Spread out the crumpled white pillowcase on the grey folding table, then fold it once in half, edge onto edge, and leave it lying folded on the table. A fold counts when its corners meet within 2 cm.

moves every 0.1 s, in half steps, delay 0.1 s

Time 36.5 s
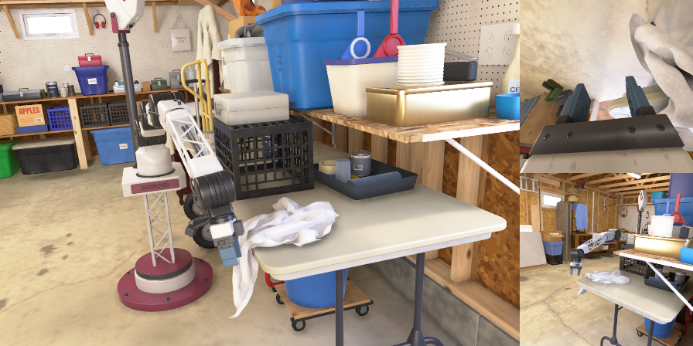C515 R474631498519597482508517598057e408543647

hold
R498482501
R497462503
R498438507
R501430516500498500500
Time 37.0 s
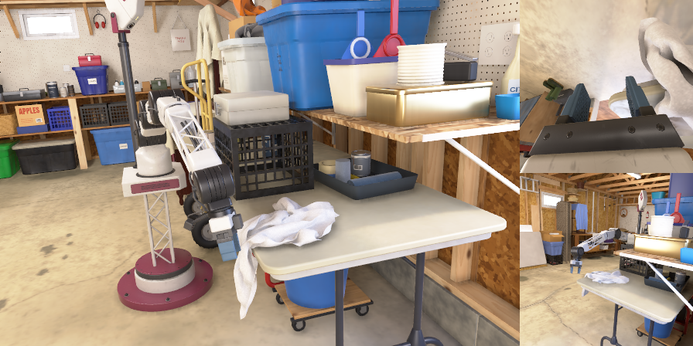C515 R473624499519597482508517598057e407538649

R510428532504490505500
R519436548508482512500
R527444561512476517500
R529448566512474517500
R532450570512474517500
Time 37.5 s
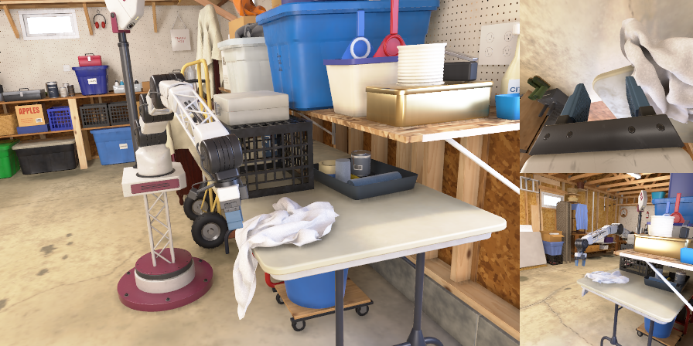C515 R479607512511599491490510599057e410524656

R530452570512474517500
R532458576511478513500
R531468578508482512503
R530482583
R530496589503496503506
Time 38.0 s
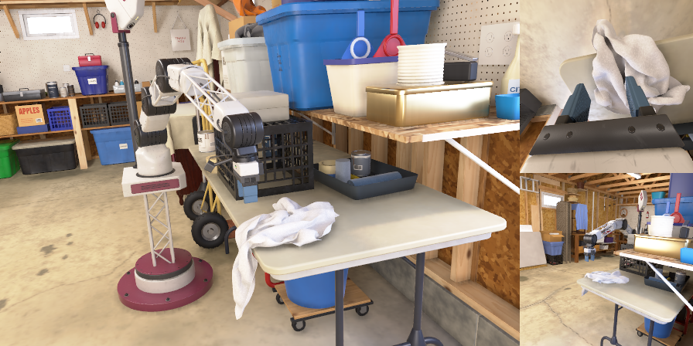C515 R487597532500600499473501596060e416508667

R526502590
R527506592
R524504591
R525504586500500500503
R521504573
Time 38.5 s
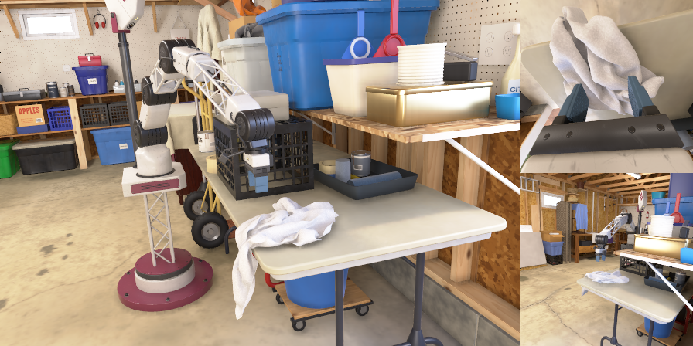C515 R494598557500600500472500596066e418492681

R514504552
R509502529
R504502511
hold
hold
